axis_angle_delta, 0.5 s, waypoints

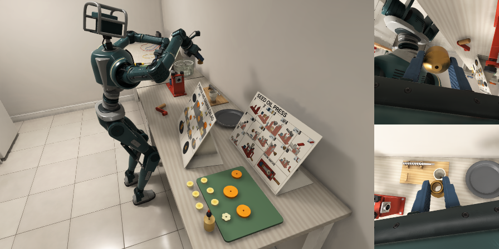R 483 -324 351, 67 5 -74, 8 -100 0, 22. L 384 144 207, -65 -47 -60, 65 -75 -12, 44. Base. Camera -249 -1486 785, 39 74 -55, 87 -50 -5

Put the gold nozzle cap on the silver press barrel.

right position: 0.0 0.0 0.0; gripper: 1.5
left position: 4.6 1.7 -0.8; rotation: -0.15 0.69 0.70 31.8; gripper: 3.8
base: 0.0 0.0 0.0
